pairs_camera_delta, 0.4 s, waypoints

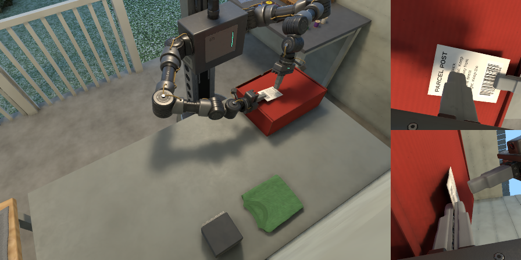R 340 -169 1143, 84 -34 42, 11 -65 -75, 0. L 412 -221 1151, -13 79 59, -81 26 -52, 0. Base. Camera 1777, -5 -57 -82

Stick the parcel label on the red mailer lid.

R: position x=+0 y=+0 z=+0 grip=+2 | L: position x=-1 y=+5 z=+7 rotation rx=+0.0 ry=+0.3 rz=+0.4 | base forward=+0 left=+0 turn_left=+0.0
